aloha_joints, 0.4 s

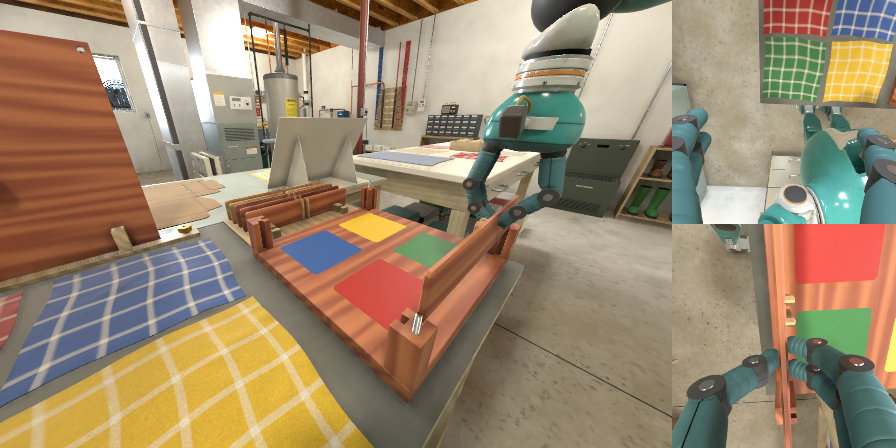R joints 115 128 -119 138 -89 73 -150, 241 -420 138, 3 3 -100, 100 1 3, 2, tips 0 -10 145, 12 9 146, -12 9 146. L joints 1 147 40 82 -34 109 -61, 333 286 525, 0 0 -100, 0 -100 0, 126, tips 0 75 145, 12 -74 147, -12 -74 147. Torso joints 473. Base. Head -42 25. Camera 176 -62 258, 67 -61 -42, -67 -74 0
[0.013, 2.562, 0.692, 1.435, -0.590, 1.900, -1.069, 1.00, 0.000, 0.075, 0.145, 0.012, -0.074, 0.147, -0.012, -0.074, 0.147, 1.999, 2.229, -2.071, 2.415, -1.561, 1.268, -2.626, 0.01, 0.000, -0.010, 0.145, 0.012, 0.009, 0.146, -0.012, 0.009, 0.146, 0.473, 0.000, 0.000, 0.000, -0.731, 0.435]

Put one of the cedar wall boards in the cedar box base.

[0.013, 2.564, 0.692, 1.434, -0.589, 1.899, -1.068, 1.00, 0.000, 0.075, 0.145, 0.012, -0.074, 0.147, -0.012, -0.074, 0.147, 1.986, 2.219, -2.089, 2.413, -1.578, 1.240, -2.622, 0.00, 0.000, 0.011, 0.133, 0.012, -0.010, 0.136, -0.012, -0.009, 0.138, 0.473, 0.000, 0.000, 0.000, -0.731, 0.435]
